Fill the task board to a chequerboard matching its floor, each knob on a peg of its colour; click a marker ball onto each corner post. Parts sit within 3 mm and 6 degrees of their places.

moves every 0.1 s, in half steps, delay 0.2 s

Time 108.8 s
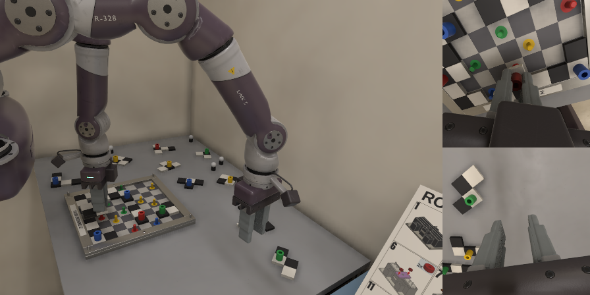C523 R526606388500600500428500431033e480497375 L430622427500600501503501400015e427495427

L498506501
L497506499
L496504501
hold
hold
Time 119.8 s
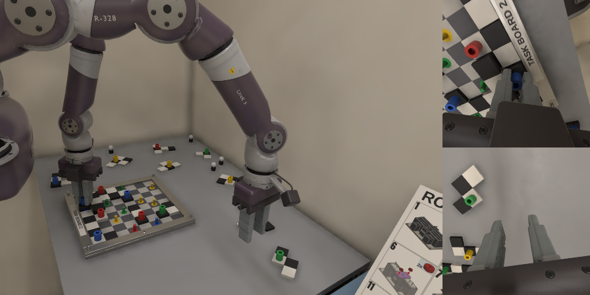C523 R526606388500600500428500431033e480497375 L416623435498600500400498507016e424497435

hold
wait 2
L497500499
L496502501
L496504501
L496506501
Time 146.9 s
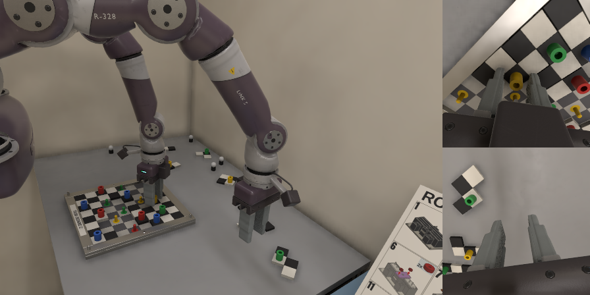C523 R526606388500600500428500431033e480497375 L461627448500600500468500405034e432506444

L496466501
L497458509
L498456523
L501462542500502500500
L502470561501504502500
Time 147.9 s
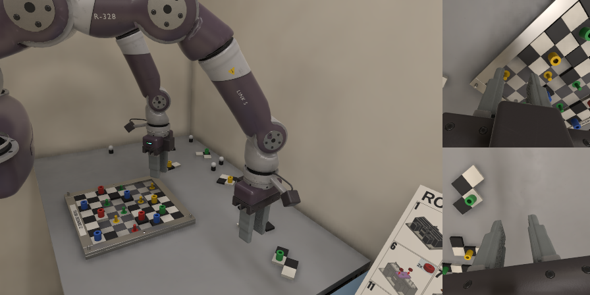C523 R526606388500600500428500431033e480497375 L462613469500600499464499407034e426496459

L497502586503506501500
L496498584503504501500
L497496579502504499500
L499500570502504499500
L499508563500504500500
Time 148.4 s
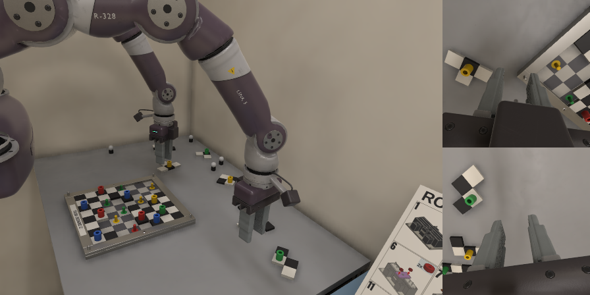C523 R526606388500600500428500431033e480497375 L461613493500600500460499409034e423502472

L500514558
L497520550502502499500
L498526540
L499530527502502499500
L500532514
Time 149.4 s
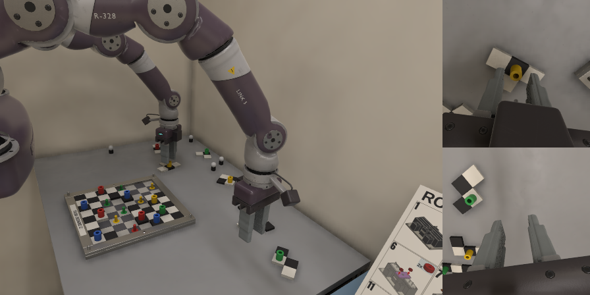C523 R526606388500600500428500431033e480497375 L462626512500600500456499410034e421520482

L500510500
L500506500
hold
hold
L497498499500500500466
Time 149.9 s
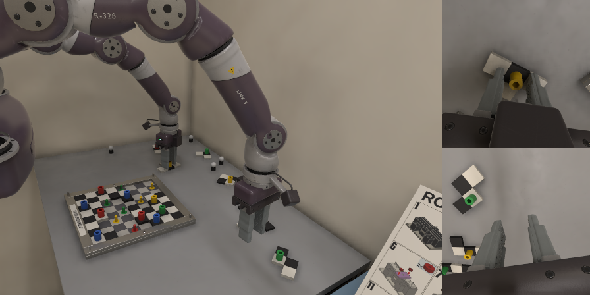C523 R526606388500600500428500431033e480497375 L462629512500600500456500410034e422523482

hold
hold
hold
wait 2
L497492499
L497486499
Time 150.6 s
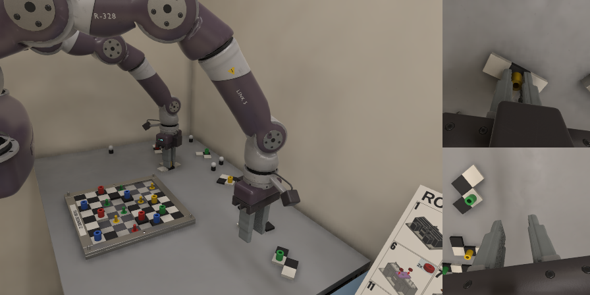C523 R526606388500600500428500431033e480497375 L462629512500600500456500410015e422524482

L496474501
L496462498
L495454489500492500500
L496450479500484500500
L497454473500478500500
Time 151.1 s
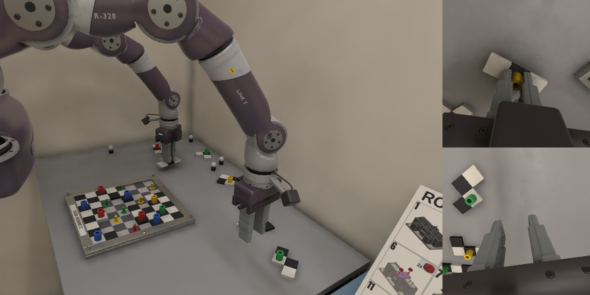C523 R526606388500600500428500431033e480497375 L462622511500600500458500409015e421515481

L493462468498472501500
L493472464498466501500
L493480464498464501500
L490486463498466501500
L493490464500466500500
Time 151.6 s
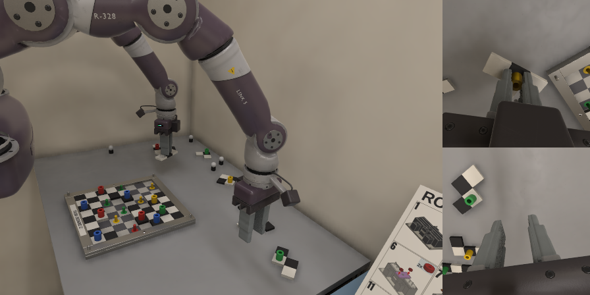C523 R526606388500600500428500431033e480497375 L460613503500600500486500401015e421504476

L492494462500466500500
L491496461500466500500
L491498461498464501500
L490498463498464501500
L491498465499466498500
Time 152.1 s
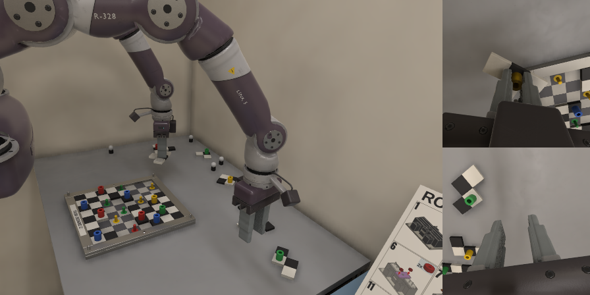C523 R526606388500600500428500431033e480497375 L458612492500600500520500402015e422498471

L492498462499466498500
L492500459500466500500
L491500461498466501500
L493504464498468501500
L492506467500468500500
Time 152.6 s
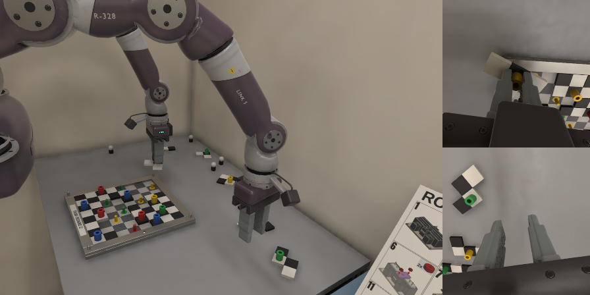C523 R526606388500600500428500431033e480497375 L457612482500600500551500414015e423495465

L492508469499470498500
L491508472499474498500
L493510476500478500500
L496510479500480500500
L495512482499482498500
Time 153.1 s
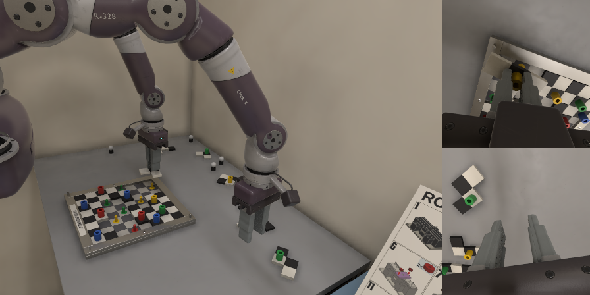C523 R526606388500600500428500431033e480497375 L455615473500600500572500431015e424496461

L494514487499486498500
L494518494500492500500
L497520499500496500500
L500514500
L497508499
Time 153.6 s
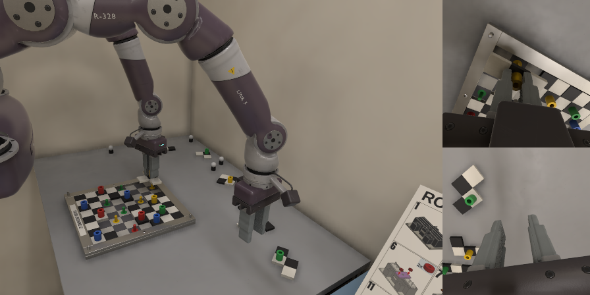C523 R526606388500600500428500431033e480497375 L454619470500600500579500439015e425498459

hold
hold
hold
L499500498
L499502498
L497504499500502500500
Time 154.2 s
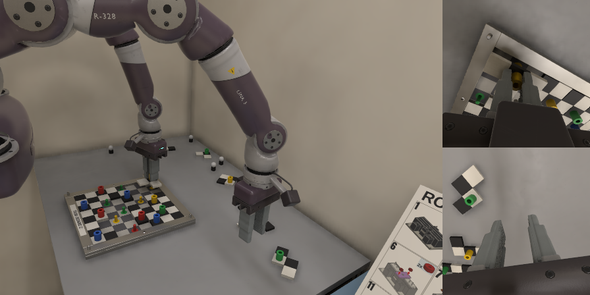C523 R526606388500600500428500431033e480497375 L454621470501600500580499440015e426500460

L497506499
L498506501
L498506501
L497506499
L497506499
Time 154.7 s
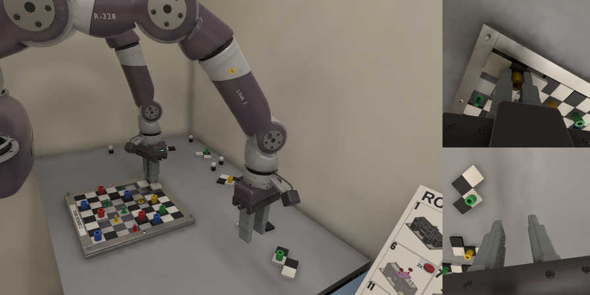C523 R526606388500600500428500431033e480497375 L454623470500600500579500439015e427502460

L498504501
hold
hold
L497500499
L499502498500498500500
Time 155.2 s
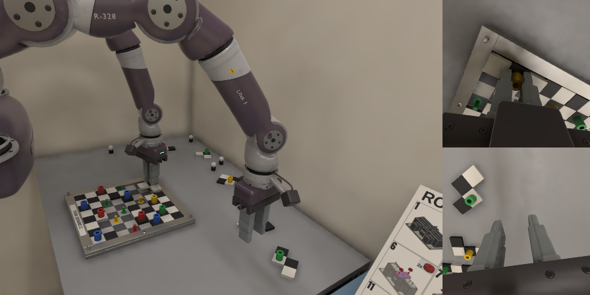C523 R526606388500600500428500431033e480497375 L454624470500600500579499439015e427503460

L499502498
L497504499
L497506499
L497504499
L497502499
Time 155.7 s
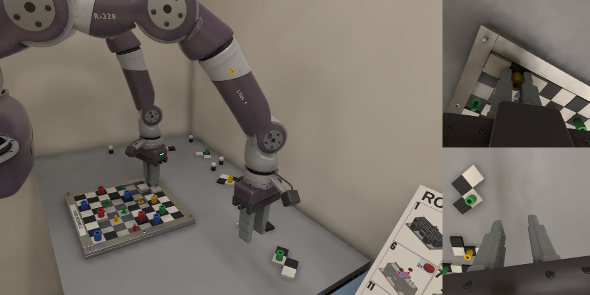C523 R526606388500600500428500431033e480497375 L454626470500600500580500440015e427504460

L497502499
L497502499
L497502499
hold
hold
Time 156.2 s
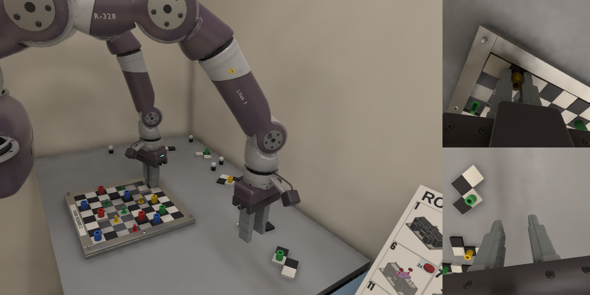C523 R526606388500600500428500431033e480497375 L454627470500600500580500440015e427506460

hold
L498498501
L499498503
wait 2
L498498501500500500519
hold
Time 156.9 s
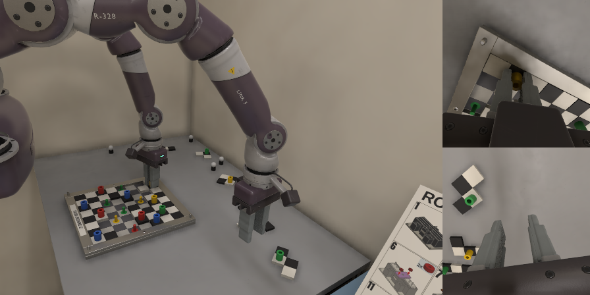C523 R526606388500600500428500431033e480497375 L455627470500600499580500440015e428506460

hold
hold
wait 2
L497492499
L494486499
L496476501
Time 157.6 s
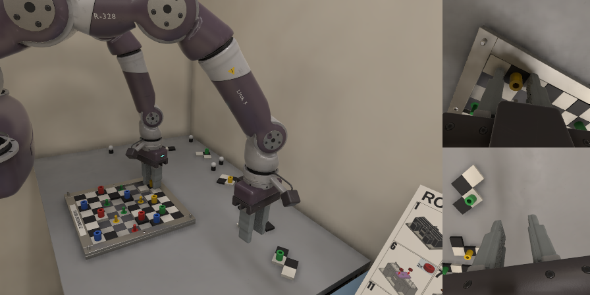C523 R526606388500600500428500431033e480497375 L455627470500600499580500440034e427505460

L497466499
L495456503500502500500
L492448510500504500500
L487440523500510500500
L482440538500516500500
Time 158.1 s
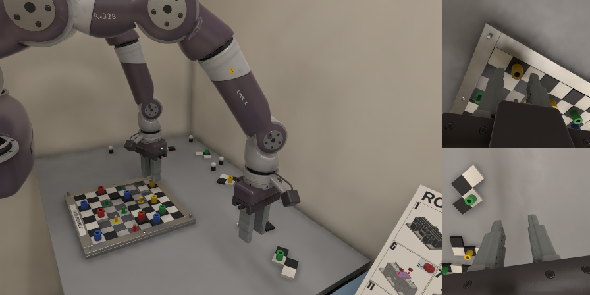C523 R526606388500600500428500431033e480497375 L454619471500600500579500439034e425499460

L470452553500524500500
L460468567500530500500
L455482573499532503500
L454492576501532502500
L458498578501534502500
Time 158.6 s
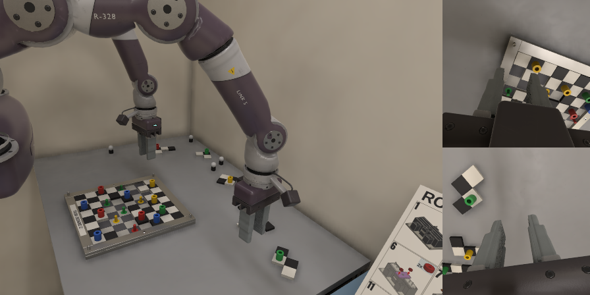C523 R526606388500600500428500431033e480497375 L447605485501600499564499424034e415487469

L458502578501534502500
L459504580503534501500
L463502582503534501500
L464502576501532502500
L465504571500528500500
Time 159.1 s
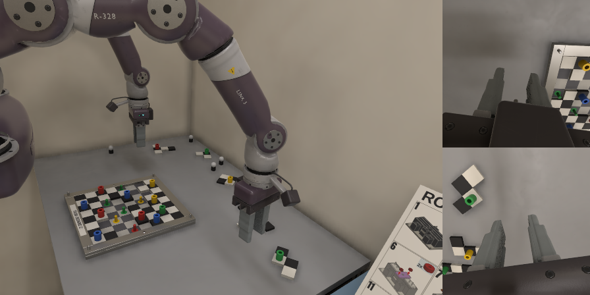C523 R526606388500600500428500431033e480497375 L436605506500600499537499407034e407490482

L470502563502524499500
L473500554503522501500
L479500540503518501500
L485498529503514501500
L492498520502508499500
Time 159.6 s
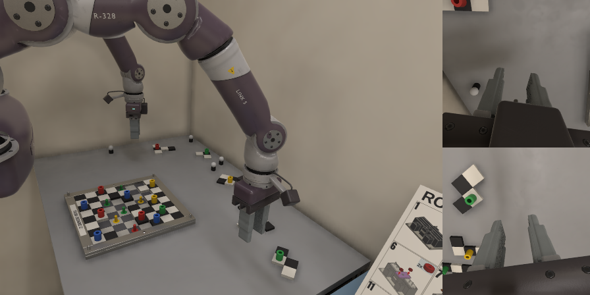C523 R526606388500600500428500431033e480497375 L428606524500600499513499401034e401494491

L492498513500504500500
hold
hold
hold
hold
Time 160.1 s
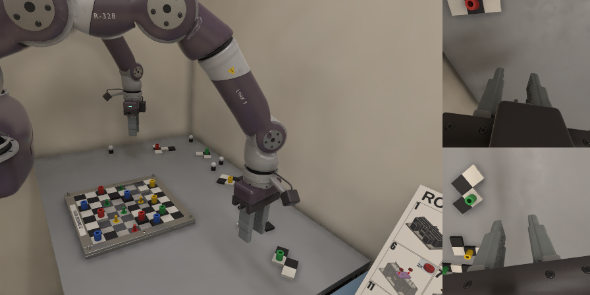C523 R526606388500600500428500431033e480497375 L426606528500600500507500400034e400494492

hold
L501498497
hold
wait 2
B504502500
B514506500
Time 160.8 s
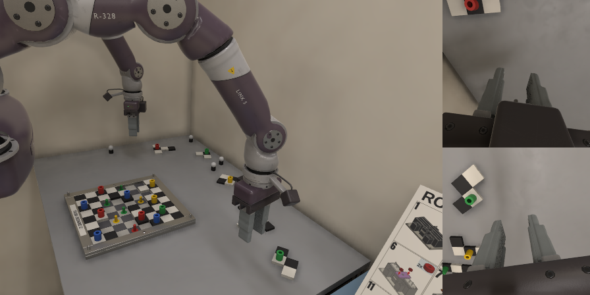C523 R526606388500600500428500431033e480497375 L427606528500600500507500400034e400494492

B528512501
B538516501
B543518501
L501504504 B541518501
B533515501
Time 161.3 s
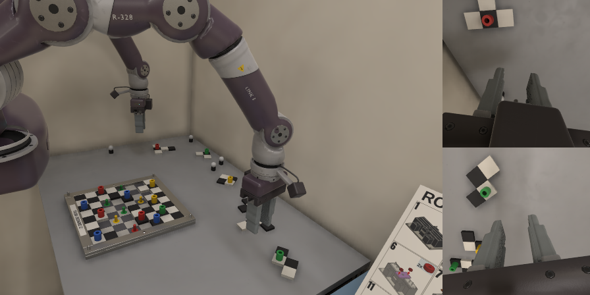C523 R534606401500600501428500431033e490498390 L434606540500600500507500400034e410495507

B520509501
hold
hold
hold
hold
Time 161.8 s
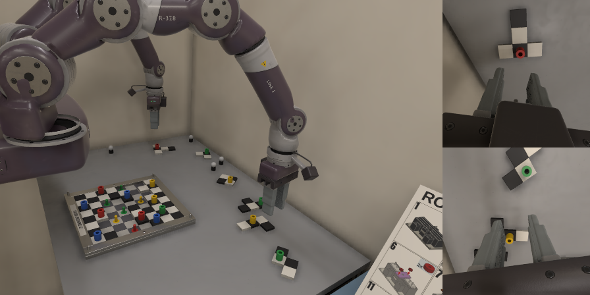C523 R541606413500600500428500431033e495496399 L441606552500600499508499400034e414494515

hold
hold
hold
hold
hold
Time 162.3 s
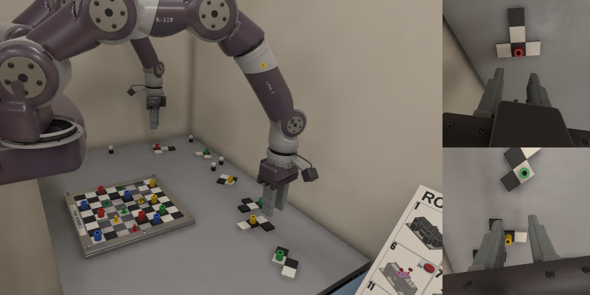C523 R541606413500600500428500431033e495497399 L441606552500600499508500400034e415494515

hold
L500500500500502500500
L499500498500504500500
L499500496500508500500
L501500497500512500500
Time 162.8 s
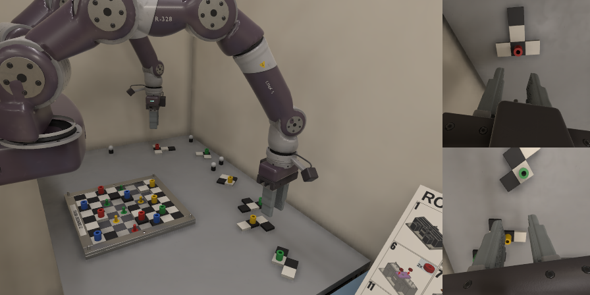C523 R541606412500600500428500431033e495497399 L441606551500600500506500400034e415495515

L502502499500518500500
L503504498500522500500
L502506496500526500500
L502506496500528500500
L502510496500528500500
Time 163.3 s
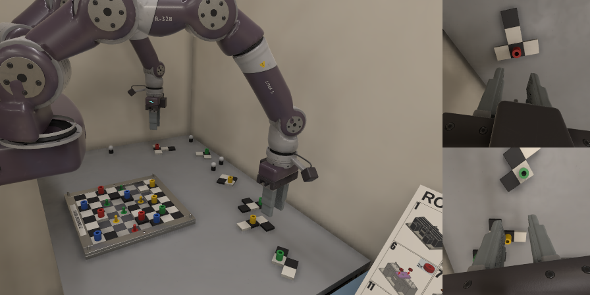C523 R541606412500600500428500431033e495497399 L442607551500600500493500400034e415495515

L503516498502526499500
L503524498502524499500
L502532499500522500500
L500538500500520500500
L500542500499514498500
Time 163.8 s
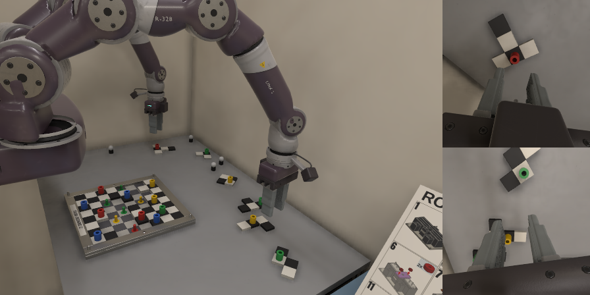C523 R541606412500600500428500431033e495497399 L443613550499600500465500406034e417501516

L500542500499508498500
L500538500502504499500
L501532497
L501526497
L499520498
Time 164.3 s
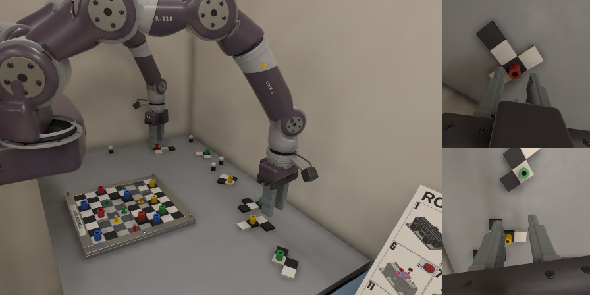C523 R541606412500600500428500431033e495497399 L444624551500600499456499410034e419511518

L497516499
L499512498
L499508498
hold
hold
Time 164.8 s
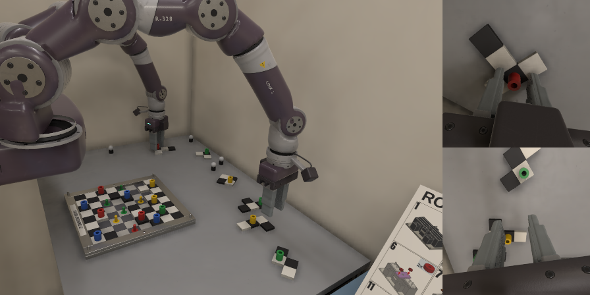C523 R541606412500600500428500431033e495497399 L444630550500600500456500410034e419515519

hold
L499498498500500500466
hold
hold
hold
hold
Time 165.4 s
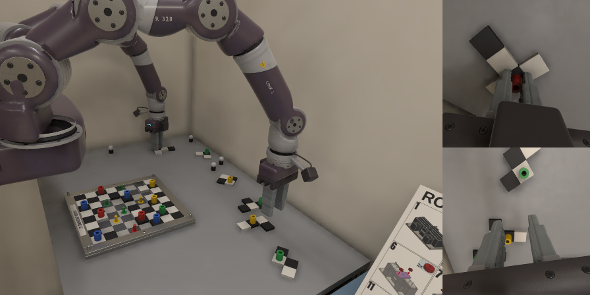C523 R541606412500600500428500431033e495497399 L444630550500600500456500410016e419515519

hold
L498492497
L498484497
L497474499
L497464499
L499454491500496500500
L502448477500490500500
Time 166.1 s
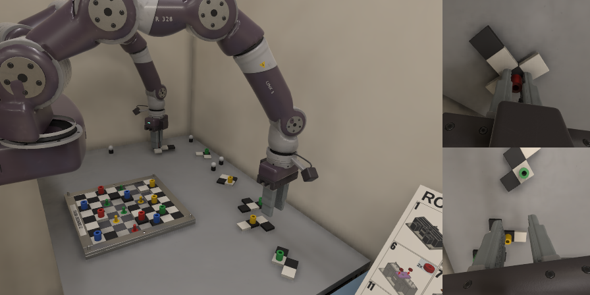C523 R541606412500600500428500431033e495497399 L444627550500600500456500410016e419512518

L503448453500484500500
L505454430498476501500
L506470417498470501500
L507486412498468501500
L508494409497466499500
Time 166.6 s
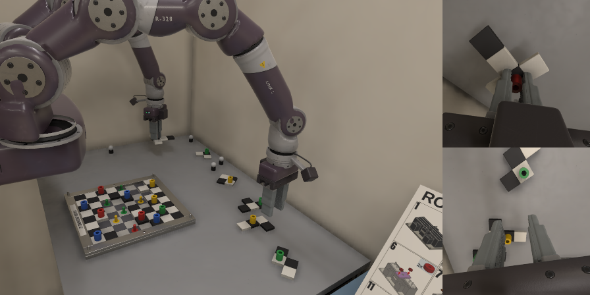C523 R541606412500600500428500431033e495497399 L444614541500600501468501405016e420497512

L508498409497464499500
L506500410497464499500
L503500410499466498500
L504500411500466500500
L507500412498466501500
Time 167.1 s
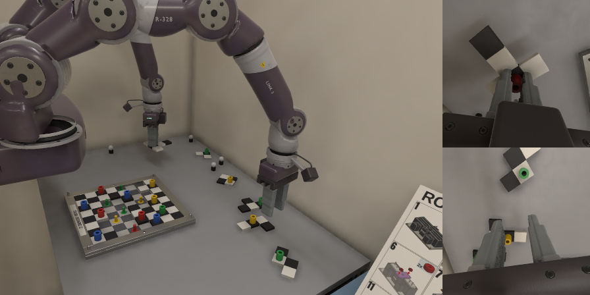C523 R541606412500600500428500431033e495497399 L447612514500600500504500400016e426490496

L509500411497464499500
L509498411497464499500
L506498407497466499500
L508498406499466498500
L506500407500464500500
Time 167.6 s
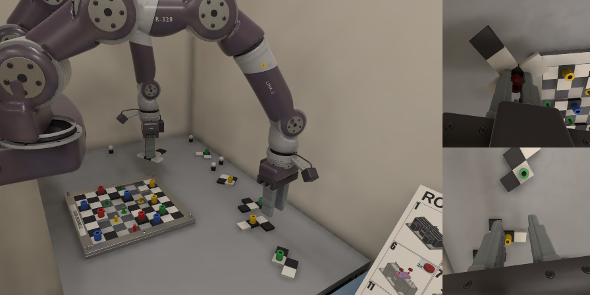C523 R541606412500600500428500431033e495497399 L449612489500600500537500407016e433487480

L509502411498464501500
L509504411497466499500
L506504410499466498500e503506431
L506500410499464498500
L506496407497464499500
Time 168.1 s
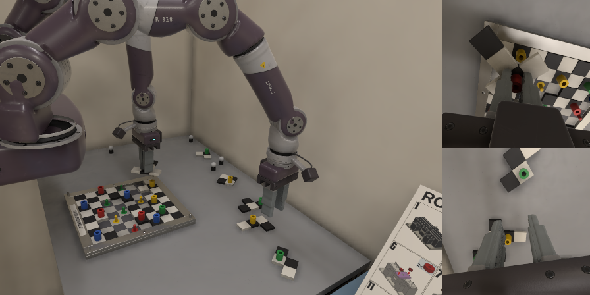C523 R541606412500600500428500431033e495498399 L451613464500600500565500424016e436488460

L505496406498466501500
L508496406500466500500
L509498411499466498500
L509500418497468499500
L504502426497472499500
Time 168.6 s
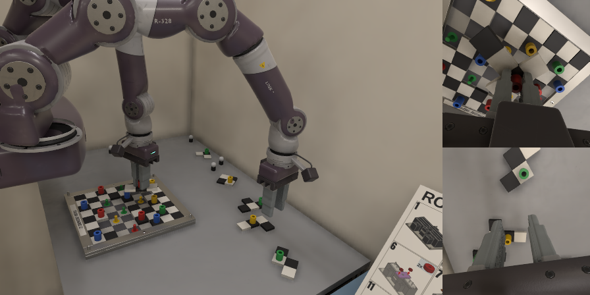C523 R541606412500600500428500431033e495498399 L453613441500600501585500447016e435488444

L503504431497474499500
L504506440497478499500
L503512450500480500500
L502518463500484500500
L501524473499488498500
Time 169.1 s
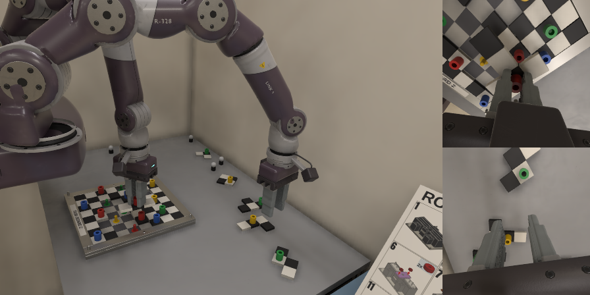C523 R541606412500600500428500431033e495498399 L455614420500600500596500473016e433492429

L500524486
L498520497
L497514499
L497508502
L497504502
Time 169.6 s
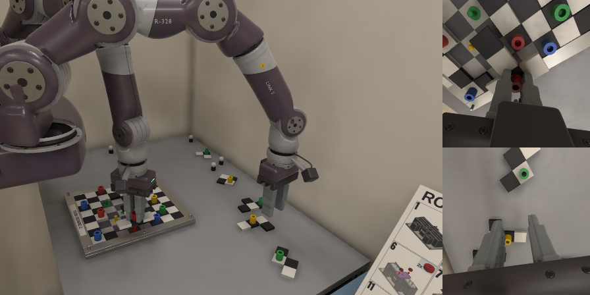C523 R541606412500600500428500431033e495498399 L456620415500600500598500480016e435498426

hold
hold
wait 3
L497498502
hold
L497498502
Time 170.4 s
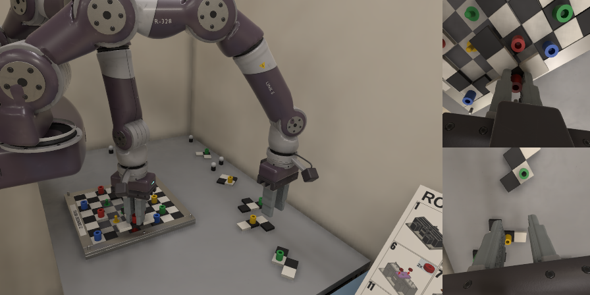C523 R541606412500600500428500431033e495498399 L456621415501600500598499480016e435498426

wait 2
L495500503
L493500504
L493500504
L495502503
hold
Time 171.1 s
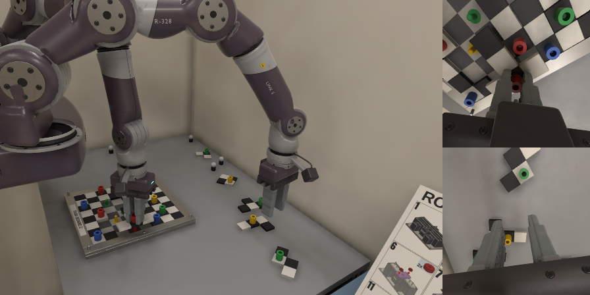C523 R541606412500600500428500431033e495498399 L455622416501600500598499480016e435498426

L496500501
hold
L498500501
hold
hold
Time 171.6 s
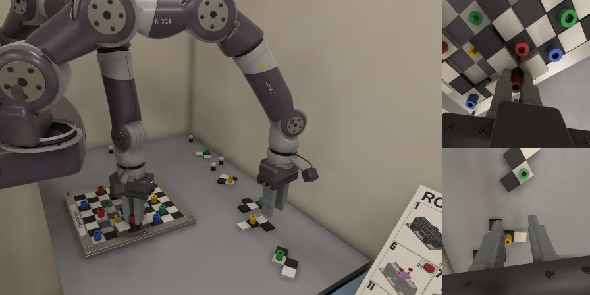C523 R541606412500600500428500431033e495498399 L455622416501600500598499480016e435499426

L496498501500502500500
L496500501
L497504499
L497504499
L497504499
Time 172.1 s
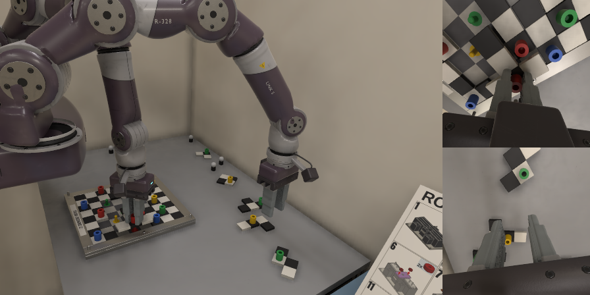C523 R541606412500600500428500431033e495498399 L455623416500600500598500479016e435499426

L498506501
L497504502
L497502502
hold
hold
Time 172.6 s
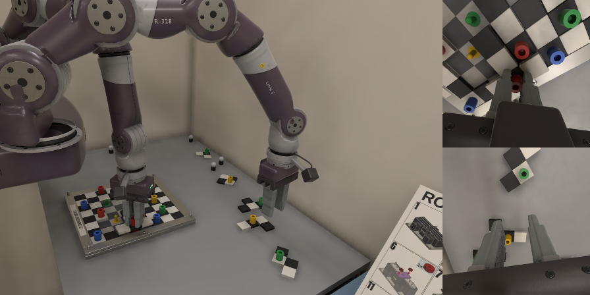C523 R541606412500600500428500431033e495498399 L455624416500600500598500479016e436501426

hold
L497500499
hold
L497502499
L497504499
L498506501
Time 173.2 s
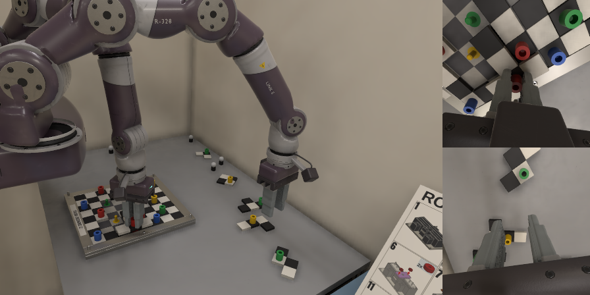C523 R541606412500600500428500431033e495498399 L454625416500600500598500479016e436501426

L498504501
L498504501
L497504499
L497502499
L498502501
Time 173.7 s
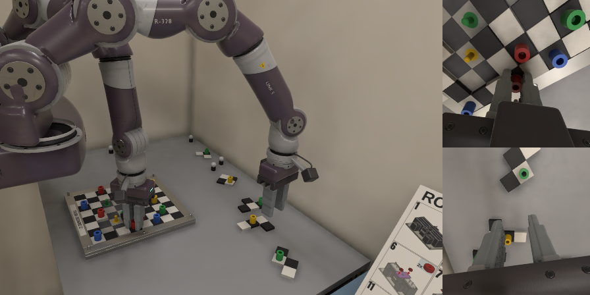C523 R541606412500600500428500431033e495498399 L455627416500600500598500479016e436503425

L498500501
hold
hold
L497498499500500500514
L497498499500500500511
